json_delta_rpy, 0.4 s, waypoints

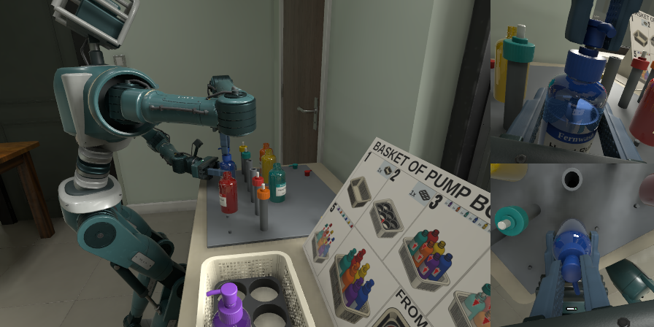R 335 -221 970, 0 0 -100, -71 -70 0, 19. L 339 -227 895, 51 -86 0, -86 -51 0, 52. Base. Camera -114 -1010 1241, 52 78 -34, 82 -57 -4

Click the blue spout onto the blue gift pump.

{"right": {"position": {"x": 0.1, "y": -0.3, "z": 3.1}, "rotation": {"roll": 0.2, "pitch": 0.2, "yaw": 0.0}, "grip": 0.00}, "left": {"position": {"x": -0.1, "y": -0.1, "z": 0.0}, "rotation": {"roll": 0.0, "pitch": -0.1, "yaw": 0.0}, "grip": 0.39}}
